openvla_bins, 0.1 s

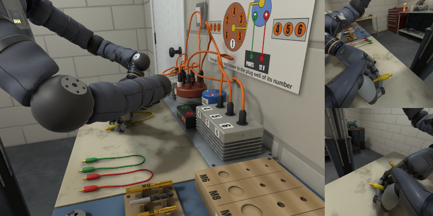R -159 73 718, -40 90 15, -58 -38 72, 2, tips 19 34 105, 19 58 108, 7 43 70, -9 40 62, -21 39 56. L -176 18 808, -43 85 31, -5 -36 93, 2, tips 19 -34 107, 20 -57 108, 6 -45 63, -10 -43 55, -22 -41 51. Base. Camera 321, -6 -93 -37

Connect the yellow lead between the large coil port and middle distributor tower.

128 128 128 128 128 128 0 128 128 128 128 128 128 128 128 127 128 128 127 128 128 128 128 128 128 128 128 128 0 128 128 128 128 128 128 128 128 128 128 128 128 128 128 128 128 128 128
